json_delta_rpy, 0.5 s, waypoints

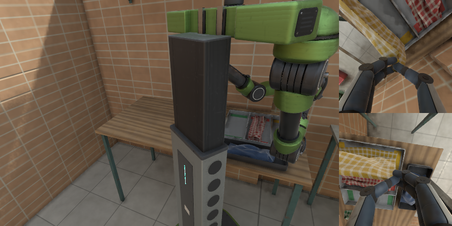R 507 -25 226, 2 1 -100, -62 -78 -2, 0, tips 0 0 140, 12 3 143, -12 4 145. L 729 146 196, 11 -1 -99, 19 98 1, 0, tips 0 4 141, 12 -5 144, -12 -6 145. Base. Camera -469 -543 771, 36 81 -47, 89 -45 -8

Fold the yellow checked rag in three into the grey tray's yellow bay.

{"right": {"position": {"x": -19.0, "y": 24.1, "z": -30.5}, "rotation": {"roll": -0.5, "pitch": 0.9, "yaw": 0.0}, "thumb": {"thumb_x": 0.0, "thumb_y": 13.3, "thumb_z": -7.9}, "index": {"index_x": 0.0, "index_y": -11.6, "index_z": -6.1}, "middle": {"middle_x": 0.0, "middle_y": -14.9, "middle_z": -8.0}}, "left": {"position": {"x": -18.9, "y": 23.6, "z": -30.0}, "rotation": {"roll": -0.2, "pitch": 1.5, "yaw": 0.0}, "thumb": {"thumb_x": 0.0, "thumb_y": -13.8, "thumb_z": -7.8}, "index": {"index_x": 0.0, "index_y": 11.9, "index_z": -6.0}, "middle": {"middle_x": 0.0, "middle_y": 13.5, "middle_z": -6.7}}, "base": {"forward": 0.0, "left": -0.1, "turn_left": 0.0}}
